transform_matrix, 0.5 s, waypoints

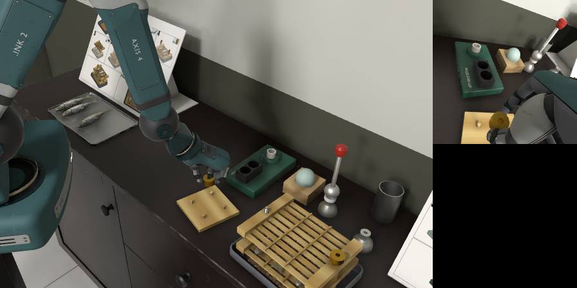R 444 124 934, -5 26 -96, 99 -12 -8, 14, tips 15 26 124, 15 65 125, 6 44 67. Base. Camera 343 -625 1597, 12 79 -60, 99 -15 1
matrix: 0.140 0.989 -0.050 0.444 0.957 -0.122 0.263 0.124 0.254 -0.085 -0.964 0.934; gripper: 0.014; thumb: 0.015 0.026 0.124; index: 0.015 0.065 0.125; middle: 0.006 0.044 0.067
base: 0.000 0.000 0.000

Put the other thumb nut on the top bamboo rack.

matrix: 0.235 0.972 -0.022 0.473 0.938 -0.221 0.266 0.086 0.254 -0.084 -0.964 0.981; gripper: 0.000; thumb: 0.016 0.036 0.122; index: 0.016 0.054 0.122; middle: 0.006 0.044 0.064
